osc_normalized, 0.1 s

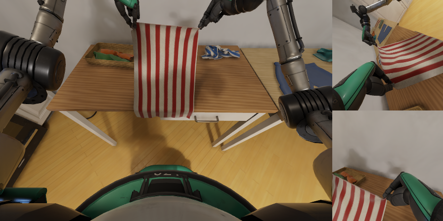R 671 -146 1104, 14 57 -81, 98 0 18, 0, tips 7 46 122, 18 41 122, 6 45 63, -10 43 56, -22 42 51. L 672 137 1104, 35 0 -94, 3 100 1, 0, tips 14 -38 126, 17 -51 125, 7 -45 63, -10 -43 56, -22 -41 51. Base. Head 0 52. Camera 117 0 1306, 53 0 -85, 0 -100 0

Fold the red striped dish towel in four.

[0.026, -0.001, -0.001, 0.000, -0.013, -0.005, 1.00, 0.000, 0.000, 0.000, 0.000, 0.000, 0.000, 0.000, 0.000, 0.000, 0.000, 0.000, 0.000, 0.000, 0.000, 0.000, 0.028, -0.001, -0.005, -0.001, -0.011, 0.000, 0.99, 0.000, 0.000, 0.000, 0.000, 0.000, 0.000, 0.000, 0.000, 0.000, 0.000, 0.000, 0.000, 0.000, 0.000, 0.000, 0.000, 0.000, 0.000, 0.000, 0.000]
